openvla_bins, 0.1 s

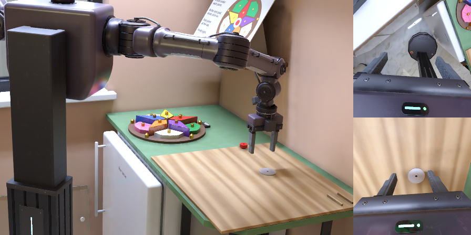R 290 105 1842, -5 94 33, 94 -7 35, 70. L -474 -336 1997, -5 95 32, 96 13 -24, 110. Base. Camera 755, 5 -95 -32

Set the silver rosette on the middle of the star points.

132 139 127 127 127 127 162 128 128 128 128 128 128 255 128 128 128
